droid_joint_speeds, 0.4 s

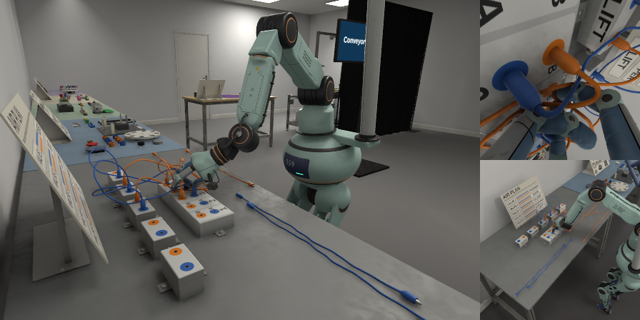R joints -20 47 101 -105 45 148, 621 65 60, 67 -46 -59, 48 -33 81, 17, tips 0 28 103, 10 -1 141, -11 2 143. Torso joints 286. Base. Camera 904 837 390, -53 -80 -30, -83 55 1

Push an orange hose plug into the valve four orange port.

[0.00, 0.03, -0.01, -0.02, 0.01, 0.03, 0.98, 0.000, 0.000, 0.000, 0.000, 0.000, 0.000, 0.000, 0.000, 0.000, 0.000, 0.000, 0.000, 0.000]
